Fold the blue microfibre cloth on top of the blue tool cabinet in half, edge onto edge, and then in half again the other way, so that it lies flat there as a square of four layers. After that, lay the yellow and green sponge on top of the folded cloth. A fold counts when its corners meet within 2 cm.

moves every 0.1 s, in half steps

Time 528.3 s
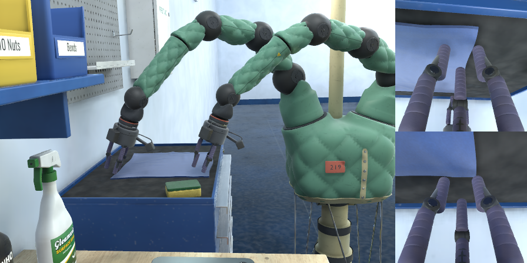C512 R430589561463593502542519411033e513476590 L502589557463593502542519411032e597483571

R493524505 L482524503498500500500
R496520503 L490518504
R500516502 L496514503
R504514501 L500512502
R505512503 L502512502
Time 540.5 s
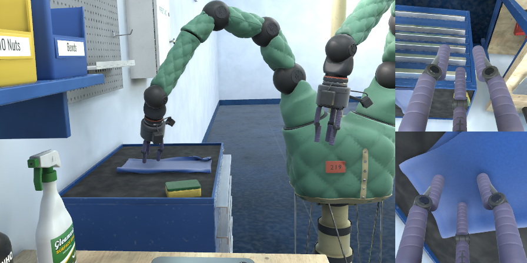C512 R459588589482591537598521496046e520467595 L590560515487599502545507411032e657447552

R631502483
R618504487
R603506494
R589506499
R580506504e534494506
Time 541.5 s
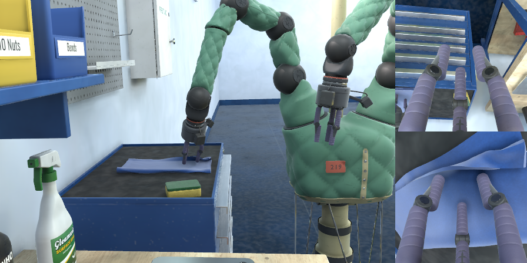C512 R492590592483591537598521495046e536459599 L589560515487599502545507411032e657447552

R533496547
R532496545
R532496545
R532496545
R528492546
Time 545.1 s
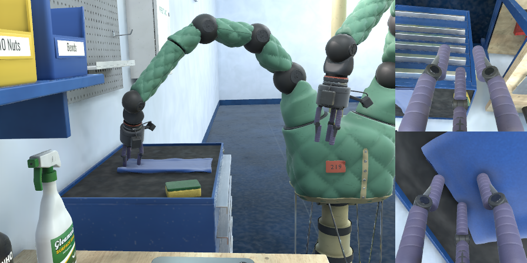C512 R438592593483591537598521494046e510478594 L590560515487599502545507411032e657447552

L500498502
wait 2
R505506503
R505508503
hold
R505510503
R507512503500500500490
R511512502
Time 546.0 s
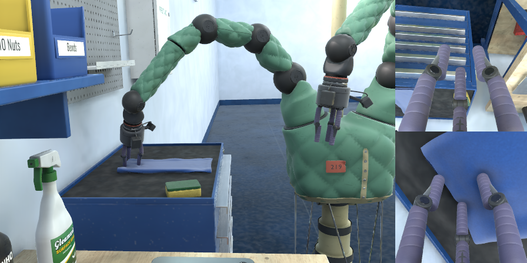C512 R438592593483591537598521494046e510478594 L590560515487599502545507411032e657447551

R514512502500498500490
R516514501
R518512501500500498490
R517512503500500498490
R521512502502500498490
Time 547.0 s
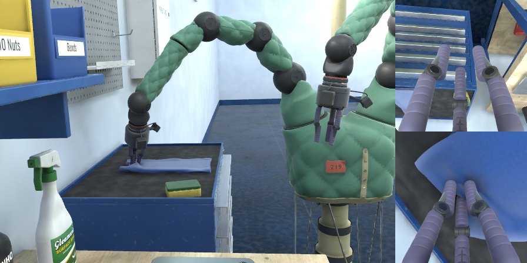C512 R442593592482591536597522494015e512476594 L590560515487599502545507411032e657447551

R511510504502500498492
R511510502501500496492
R511510504499500496492
R509510505500500498493
R509510505500500498495
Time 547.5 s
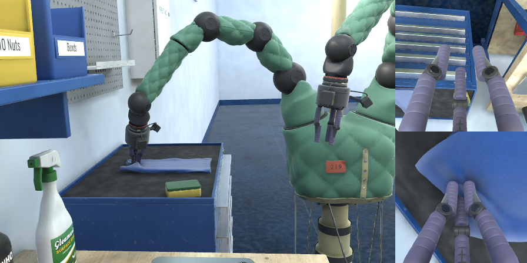C512 R443593592482591537598521494010e512476594 L590560515487599502545507411032e657447552

R509510505500500498495
R509510503500500498495
hold
R507508503
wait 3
R511492502498500502500
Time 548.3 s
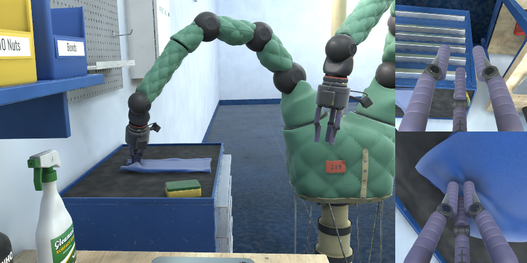C512 R443593592482591537598521494008e512476594 L590560515487599502545507411032e657447551

R521486502497498505500
R531470503494498509500
R537456502492496514500
R533450500492498514500
R526458499494498511500
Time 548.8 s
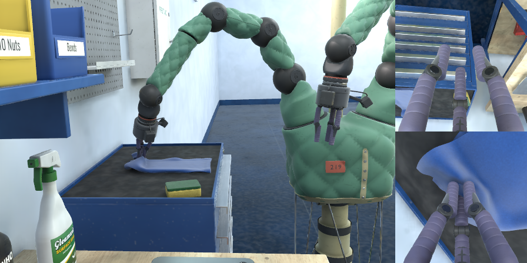C512 R448586592475591532596528495008e519468597 L590560515487599502545507411032e657447552

R516476501
R508488501
hold
hold
hold
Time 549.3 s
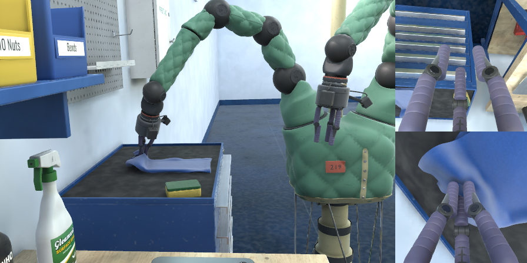C512 R449585592473591531595530495008e521465598 L589560515487599502545507411032e657447552

hold
R504494501498500502500
R514486502495498509500
R529476501491496516500
R549460500486494527500
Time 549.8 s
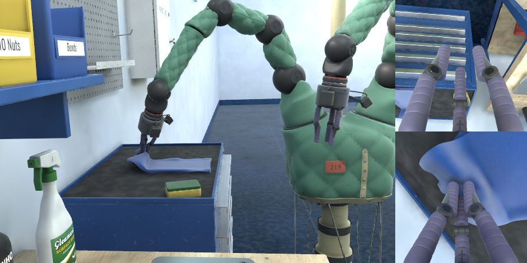C512 R452583592468590529594535495008e524463599 L589560515487599502545507411032e657447552

R567452498482492534500
R581452496480492538500e606456534
R588460495480492536500e610464536
R596472491482492534500e609478534
R602484492483492531500e607492532
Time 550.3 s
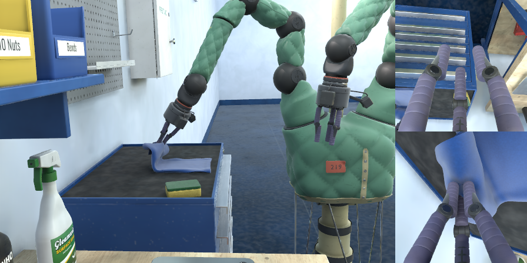C512 R469574591444582515582557494008e546454606 L590560515487599502545507411032e657447551

R608498491484494527500e603504531
R610510493486494523500e594518528
R606526491489496518500e581530524
R602538492492496514500e556532517
R590546494494498511500e530534507
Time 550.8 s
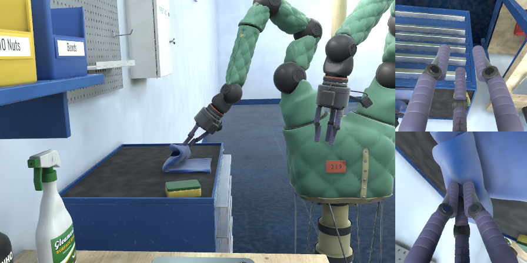C512 R491579589432573506573568492008e566458612 L590560515487599502545507411032e656447551

R576550495495498507500e508534499
R559546498e495532493
R546542498
R530528499498500502500
hold
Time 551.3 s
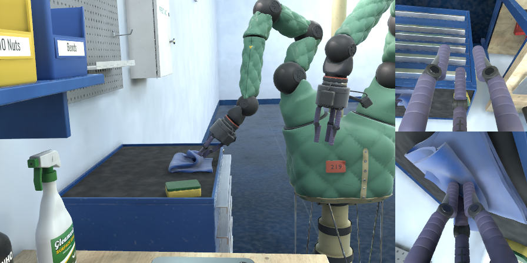C512 R502588588430572505571570491008e566464611 L589560515487599502545507411032e656447551

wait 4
R503498504
hold
hold
hold
R498498502
R494498503500500500525
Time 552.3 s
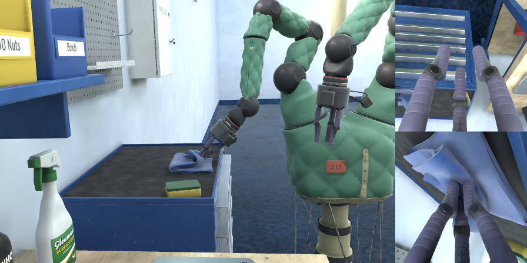C512 R502589588430572505571570491008e566464611 L589560515487599502545507411032e656447551

hold
R498496502
hold
hold
R502496502
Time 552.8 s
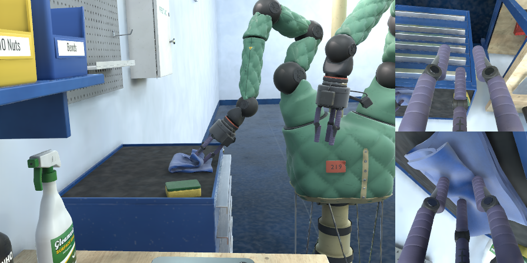C512 R501589588430572505571570491033e566464611 L589560515487599502545507411032e656447551

hold
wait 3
R508480501
R516462499
R524440496
R525432492500500498514
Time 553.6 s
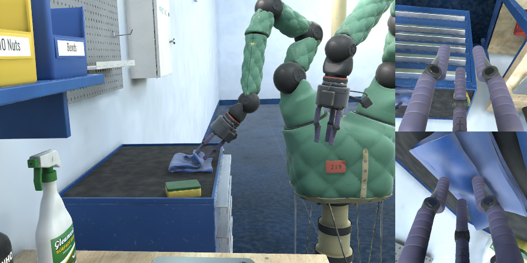C512 R503584588430572505571570491033e568461613 L589560515487599502545507411032e656447551

R516438475494506491500
R506450454487512484531
R496464432481520475500
R489470417479524471534
R486476409480526469500
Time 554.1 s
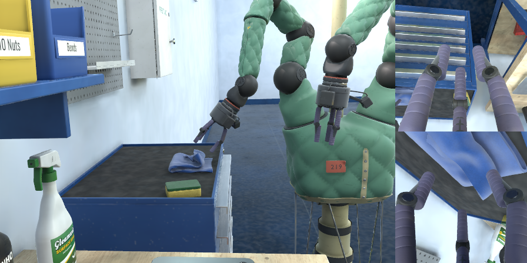C512 R504574578440580504578559479076e565451615 L589560515487599502545507411032e656447551

R485480405480526469510
R485486403482526469500
R485490401482526469500
R484498397485528470500
R486504395485528470500
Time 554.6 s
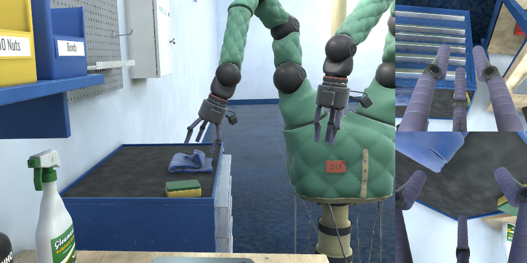C512 R500572557460592503582537457086e551448604 L589560515487599502545507411032e657447551

R485510391487530470500
R483512391486530468500
R483514391488530468500
R483514391491530469500
R486514395493528471500
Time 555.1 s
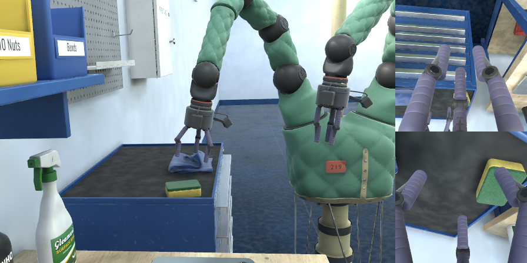C512 R496575533483599502576514437086e537453587 L589560515487599502545507411032e657447552

R487512401493526473500
R490508421494522477500
R492504443497516482500
R497500470498510490500
R500498488
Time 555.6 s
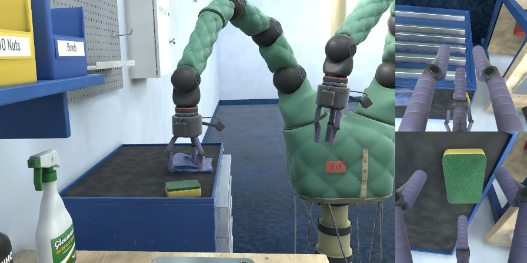C512 R493577517499600501567501425086e530461576 L589560515487599502545507411032e657447552

hold
hold
hold
R505496519498502500500
R509494541500506500500
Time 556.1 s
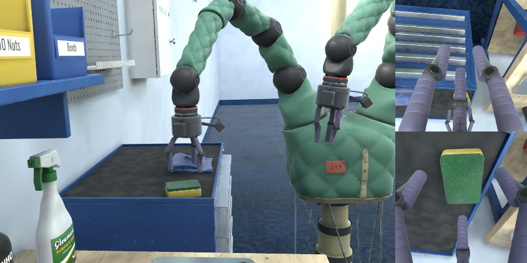C512 R494577518500600500566500425086e530462576 L589560515487599502545507411032e657447552

R513492573500510500500
R517490598500514500500
R521490618498516500500
R523490628500518500503
R523490632500518500500
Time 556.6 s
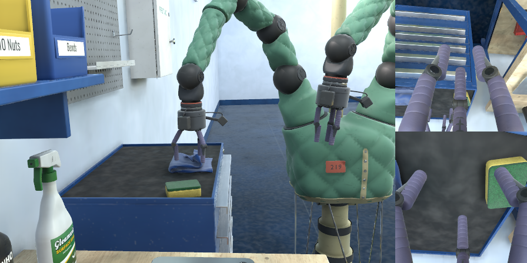C512 R497576539499600499557500418086e534454588 L589560515487599502545507411032e657447552

R523490632500518500500
R523490632500518500500
R523490632502518500500
R523490630502518500500
R521494622502516500500
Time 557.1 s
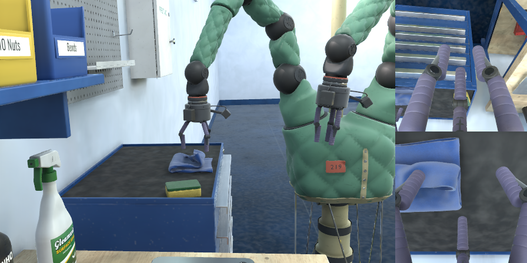C512 R501575567499600499546500411089e543447603 L589560515487599502545507411032e657447551

R518510604500512500500
R515526583
R508542556
R504548534502502500500
R503548518
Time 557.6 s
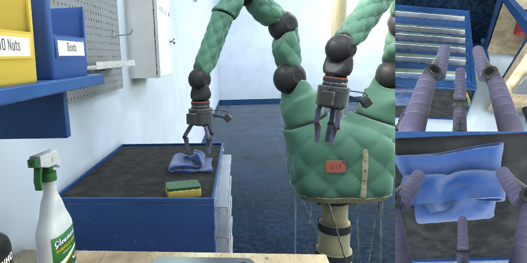C512 R503582581500600499542499409089e544447606 L589560515487599502545507411032e657447551

R504544510
R503528504
hold
hold
hold
R502498502500500500467
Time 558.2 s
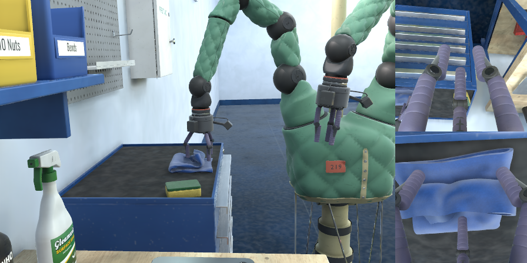C512 R503587581500600500542500409089e540450605 L589560515487599502545507411032e657447551

R502500502500500500460
R502500502500500500460
R502498502500500500460
hold
R502496502500500500460
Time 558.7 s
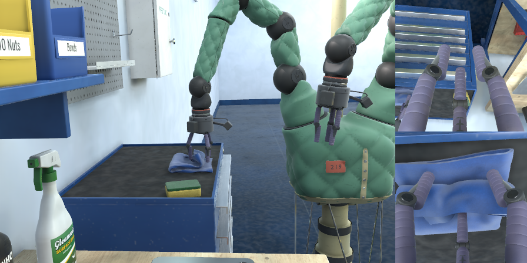C512 R503588581500600500542500409060e540450605 L589560515487599502545507411032e657447551

R502496502500500500460
R500496502500500500475
hold
hold
R503498504
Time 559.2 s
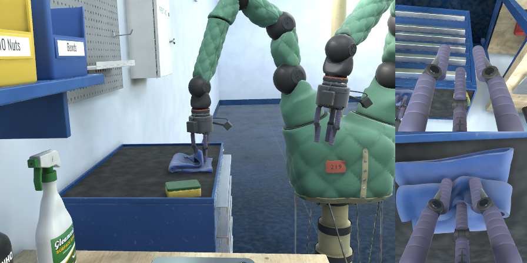C512 R503588581500600500542500409026e540450604 L589560515487599502545507411032e657447551

hold
hold
hold
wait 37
R502496502500500502490
R502496502500500502490
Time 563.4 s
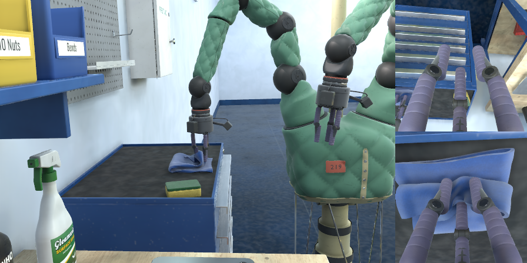C512 R503588581500600500542500409026e540450604 L589560515487599502545507411032e657447551

R502496502500500500490
hold
hold
R502498502498500500492
R502496502498500500492
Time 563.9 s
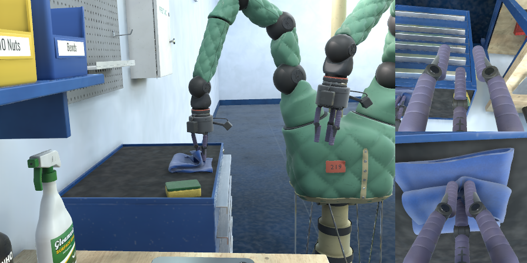C512 R503588581500600500542500409010e540450604 L589560515487599502545507411032e657447551

R502496502500500500495
R502496502500500500495
hold
hold
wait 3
Re485492497
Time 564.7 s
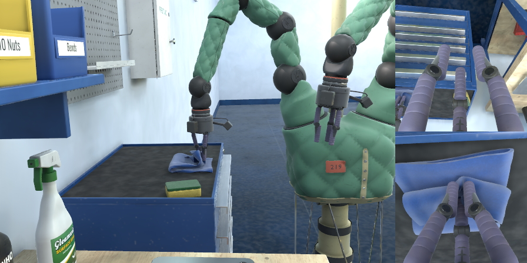C512 R503588581500600500542500409009e540450605 L589560515487599502545507411032e657447551

Re477490494
Re472488493
Re472490493
hold
Re477492494
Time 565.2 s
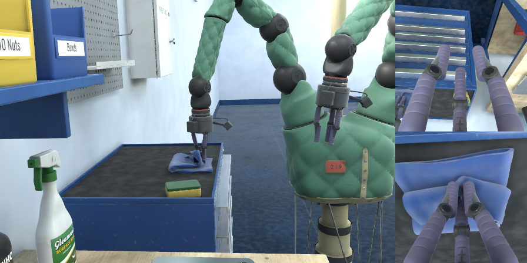C512 R503588581500600500542500409009e535448603 L589560515487599502545507411032e657447551

hold
Re481494495
R498494502500500502500
R490480504501500506500
R476464504502500512500
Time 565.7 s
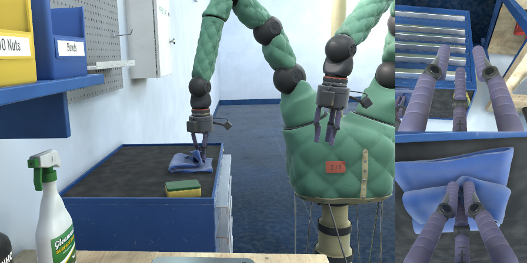C512 R503587581499600500542500409009e533446603 L589560515487599502545507411032e657447552

R458444505501500520500
R442432506503500526500
R424432509502498534500
R415440511503500540500
R415452513503500542500
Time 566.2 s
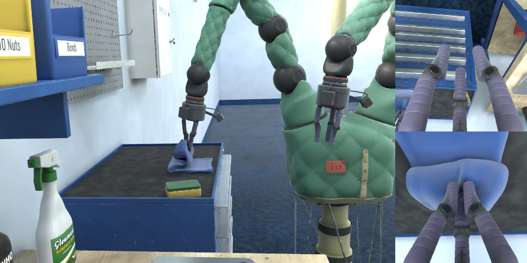C512 R490575583480598502541510409008e542441606 L590560515487599502545507411032e657447552

R427464511503500542500
R467482506505500538500e534516506
R505502503504500534500e538526506
R534516498504500532500e544532507
R550528497502500532500e546544506
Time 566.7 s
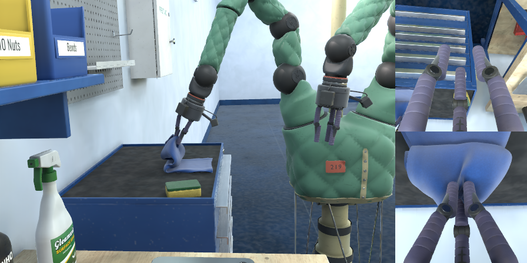C512 R483573584455589505537523410008e549444608 L589560515487599502545507411032e657447551

R558538496502500532500e543552505
R562544497499498531500
R562548495499498531500
R556546496501498526500
R548544498500500522500
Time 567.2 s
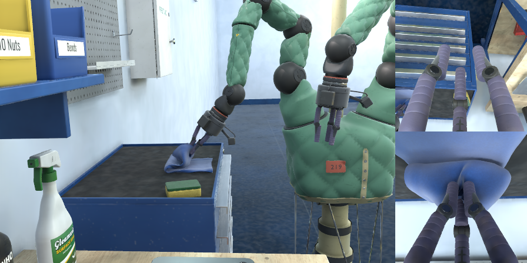C512 R495582583437577506531532410008e557456608 L590560515487599502545507411032e657447551

R538538499501500518500
R535536502500500514500
R525524502500500510500
hold
hold
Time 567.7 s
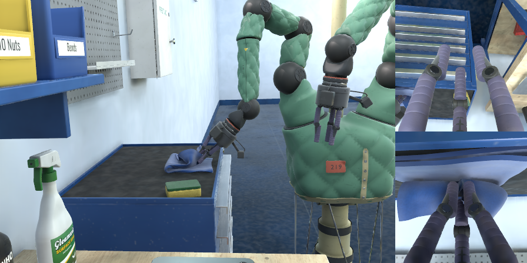C512 R501590582430571506527535411008e556464606 L589560515487599502545507411032e656447551

R504498501
hold
hold
hold
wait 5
R502496502500500502530
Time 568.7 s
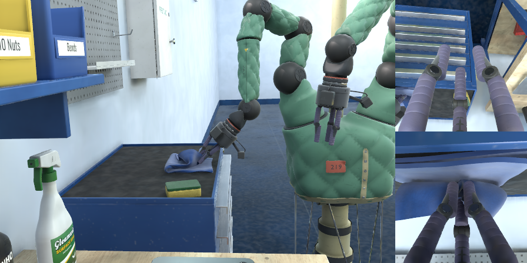C512 R502590582430571506527535411008e556464606 L589560515487599502545507411032e657447551

hold
hold
hold
hold
hold
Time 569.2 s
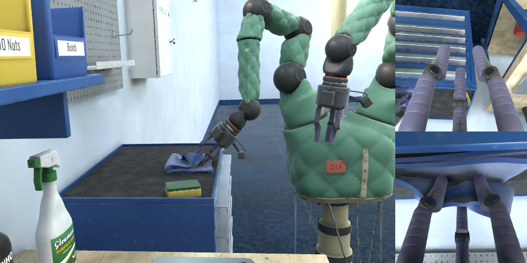C512 R502590582429570506527536411039e556464605 L589560515487599502545507411032e656447551

hold
hold
R505494503
R514484502
R529468501500500498500
R534450498499500496500
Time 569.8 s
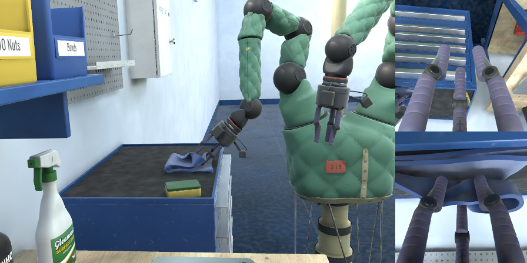C512 R503588582429570506527536411039e558463606 L589560515487599502545507411032e656447551

R531436501499500492500
R505426503499500484500
R475422506497500474512
R439436511496500468500
R413456513496500464525
